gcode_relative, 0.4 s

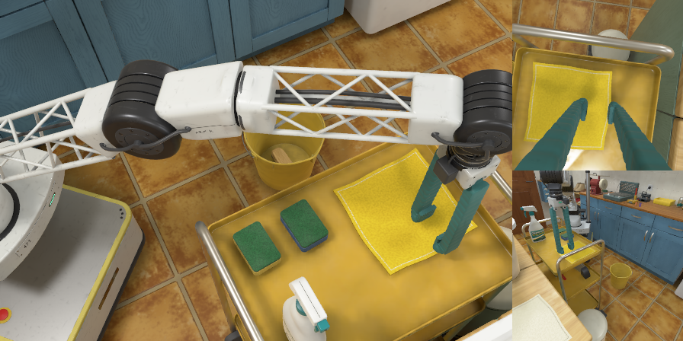R 1161 173 868, 3 4 -100, 72 -69 0, 48. Camera 1022 -370 1963, -19 45 -87, 95 32 -5

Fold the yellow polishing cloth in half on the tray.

G91 G1 X1.3 Y-0.4 Z-6.2 A-0.5 B0.5 C0.0 S48.4
